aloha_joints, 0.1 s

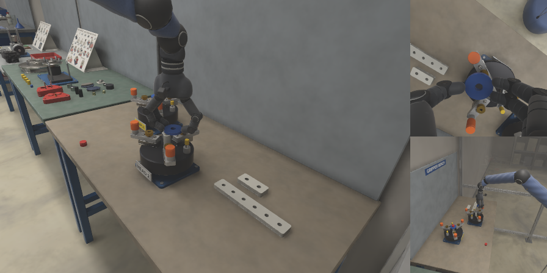R joints 132 24 115 80 51 44 74, 596 -914 186, 1 0 -100, 9 100 0, 48, tips 0 -37 160, 15 34 160, -15 33 160. Torso joints 574. Base. Camera -48 -1140 540, 86 17 -48, 22 -97 5
[2.311, 0.423, 2.002, 1.388, 0.896, 0.772, 1.289, 0.32, 0.000, -0.037, 0.160, 0.015, 0.034, 0.160, -0.015, 0.033, 0.160, 0.574, 0.000, 0.000, 0.000]

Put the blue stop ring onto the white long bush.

[2.298, 0.393, 2.052, 1.384, 0.886, 0.775, 1.333, 0.22, 0.000, -0.033, 0.159, 0.015, 0.031, 0.159, -0.015, 0.032, 0.160, 0.574, 0.000, 0.000, 0.000]
